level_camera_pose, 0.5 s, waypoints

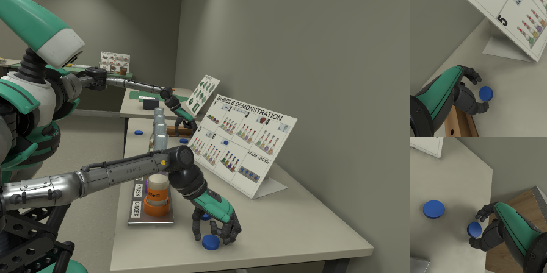R 67 408 524, 0 100 0, 100 0 7, 50, tips 15 15 124, 24 79 125, 6 80 125, -10 40 66, -21 39 59. L -54 393 1240, 0 100 0, -100 0 -6, 56, tips 15 -11 124, 24 -82 125, 6 -82 125, -10 -40 66, -21 -39 60. Base. Camera 1231, 4 30 95, 99 -12 0
R517602381500600500600500507050t500500500i500500500m500500500r500500500l500500500 L487598560500600500400500494056t500500500i500500500m500500500r500500500l500500500 B500500500

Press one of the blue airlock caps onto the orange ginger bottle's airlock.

R517604381500600500600500507035t500507500i500490500m500492500l500500499
